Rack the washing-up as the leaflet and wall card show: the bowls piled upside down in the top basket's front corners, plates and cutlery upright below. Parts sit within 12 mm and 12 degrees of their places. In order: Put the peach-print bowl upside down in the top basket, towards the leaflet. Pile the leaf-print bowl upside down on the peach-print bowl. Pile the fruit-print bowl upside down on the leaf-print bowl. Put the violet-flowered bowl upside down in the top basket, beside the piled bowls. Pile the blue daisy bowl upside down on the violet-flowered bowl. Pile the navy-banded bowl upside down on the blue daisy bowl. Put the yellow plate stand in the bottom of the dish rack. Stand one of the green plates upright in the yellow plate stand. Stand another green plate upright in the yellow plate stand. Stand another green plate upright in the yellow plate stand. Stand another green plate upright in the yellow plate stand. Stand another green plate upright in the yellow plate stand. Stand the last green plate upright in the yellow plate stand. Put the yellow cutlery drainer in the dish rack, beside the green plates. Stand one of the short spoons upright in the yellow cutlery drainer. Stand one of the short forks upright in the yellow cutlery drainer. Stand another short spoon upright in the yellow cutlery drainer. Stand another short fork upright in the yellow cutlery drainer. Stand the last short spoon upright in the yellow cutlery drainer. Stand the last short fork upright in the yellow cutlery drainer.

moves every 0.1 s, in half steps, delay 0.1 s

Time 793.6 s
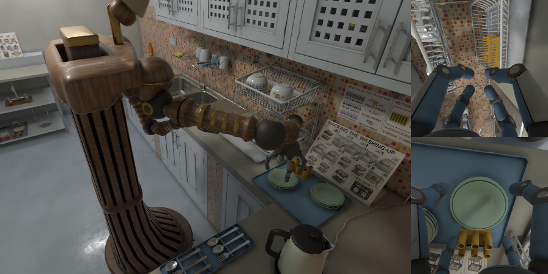C533 R605721509500600500511500599166t500407679i592500679m500593680r407500679e551614427 L522685576579531553514575435036t500528679i527500678m500473678r472500679e406713607

Rm500504499
hold
Rt500501500 L496498501
hold
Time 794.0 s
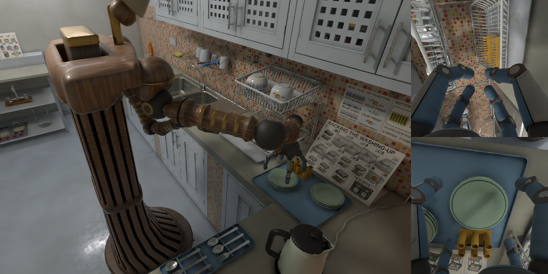C533 R605721509500600500511500599181t500398679i599500679m500599679r400500679e551614427 L522685576579531553514575435036t500528679i527500678m500473678r472500679e406713607

R497512499
R497536499
R500552500e503530514
R502554499
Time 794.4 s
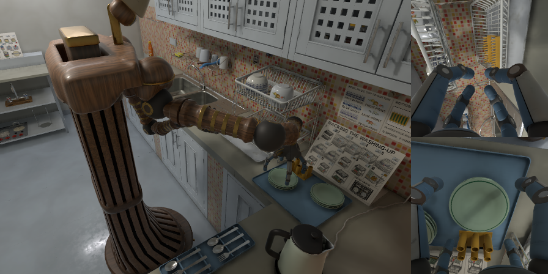C533 R605727509500600500511500599180t500400679i599500679m500599679r400500679e552618428 L522685576579531553514575435036t500528679i527500678m500473678r472500679e406713608

R502544499
R500530500
R499514503 L496498501
R497504503
